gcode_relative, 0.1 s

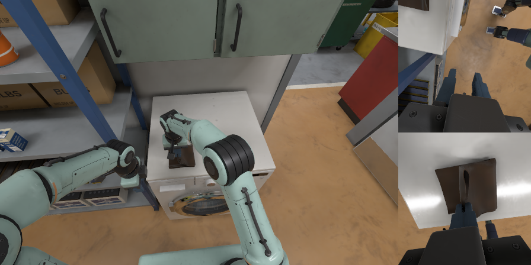R 451 49 67, 1 0 -100, 3 -100 0, 5. L 302 188 117, 0 1 -100, -100 -4 0, 32. Camera 29 -7 767, 60 -6 -80, -10 -100 0

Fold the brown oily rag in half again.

T1 G91 G1 X0.0 Y4.0 Z-7.9 A0.0 B0.0 C0.0 S3.3
